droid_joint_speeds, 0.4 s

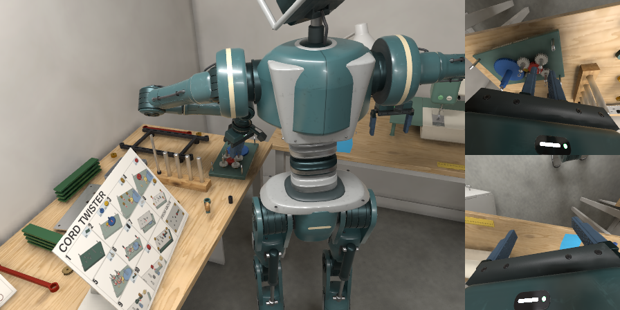R joints 68 88 -94 135 -110 72 -130, 273 -332 149, 0 0 -100, 0 100 0, 110. L joints 58 54 -101 136 37 -91 132, 288 220 95, 21 20 -96, -69 73 0, 23. Torso joints 483. Base. Camera -903 210 869, 84 2 -55, -3 -100 -7

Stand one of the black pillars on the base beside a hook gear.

[-0.01, 0.00, -0.01, -0.01, -0.01, -0.01, 0.00, 0.00, 0.13, 0.29, 0.01, -0.01, 0.48, 0.50, -0.78, 0.79, 0.004, 0.000, 0.000, 0.000]
